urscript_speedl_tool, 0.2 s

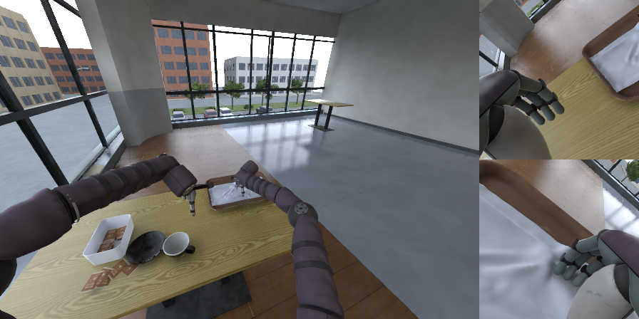R 6 659 834, -1 100 2, -29 -2 96, 80, tips 15 -7 140, 21 87 141, 4 89 141, -13 86 136, -28 88 121. L -207 498 528, -3 100 8, 33 9 -94, 80, tips 15 6 140, 21 -89 140, 4 -89 140, -12 -90 136, -27 -92 121. Camera 679, 0 47 89, 100 0 0

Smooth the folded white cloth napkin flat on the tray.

speedl(in_tool([0.004, 0.016, 0.004, 0.00, 0.00, 0.00]), a=5) # right
rq_move(114) # right
set_thumb([0.000, 0.029, 0.000]) # right
set_index([0.000, -0.012, 0.000]) # right
set_middle([0.000, -0.011, 0.000]) # right
set_ring([0.000, -0.009, 0.000]) # right
set_little([0.000, -0.005, 0.000]) # right
speedl(in_tool([0.000, 0.000, 0.000, 0.00, 0.00, 0.00]), a=5) # left
rq_move(77) # left
set_thumb([0.000, 0.000, 0.000]) # left
set_index([0.000, 0.000, 0.000]) # left
set_middle([0.000, 0.000, 0.000]) # left
set_ring([0.000, 0.000, 0.000]) # left
set_little([0.000, 0.000, 0.000]) # left
